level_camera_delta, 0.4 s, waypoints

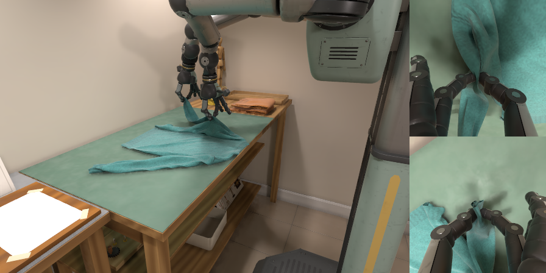R -102 264 1183, -18 95 24, 81 0 59, 1, tips 0 -8 146, 23 78 145, 0 10 148, -23 89 140. L 26 304 1015, 5 99 9, -74 10 -66, 0, tips 0 9 145, 23 -84 143, 0 -7 147, -23 -84 143. Base. Camera 1207, 0 36 93, 100 1 0

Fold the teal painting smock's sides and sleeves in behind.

R487500485501493501499t500517491i500500500m500474487r500500499 L496500493503497500500t500469480i500495497m500544465r500495496 B500499500
